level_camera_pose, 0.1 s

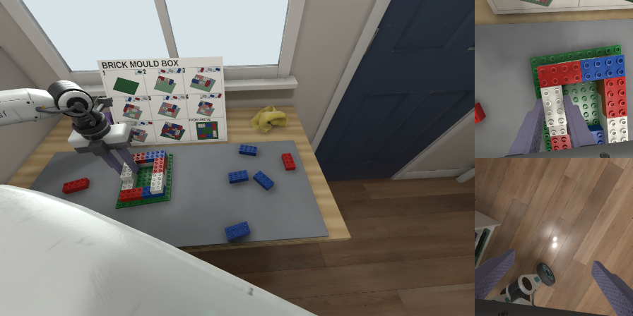R 538 410 -75, 0 100 1, 39 0 -92, 128. L -353 478 343, -1 100 1, 98 0 18, 31. Base. Head 22 51. Camera 529, 0 77 63, 100 0 0
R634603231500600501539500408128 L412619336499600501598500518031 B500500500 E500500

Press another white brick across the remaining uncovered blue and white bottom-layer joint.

R634602232500600500539500408128 L412623336500600500598500518000
